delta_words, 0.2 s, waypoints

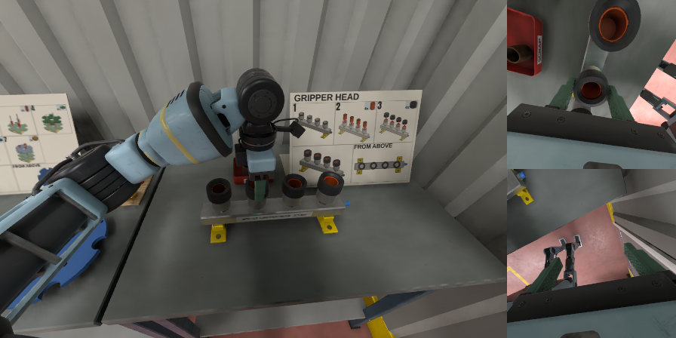R 419 144 78, 0 100 0, 99 0 -12, 110. L 9 312 293, 0 100 -1, 14 -1 -99, 56. Base. Head 7 41. Camera 454, 0 66 75, 100 0 0

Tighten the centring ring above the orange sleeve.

R right 0 L right 0 cw 20 close 7 B500499500 E495505
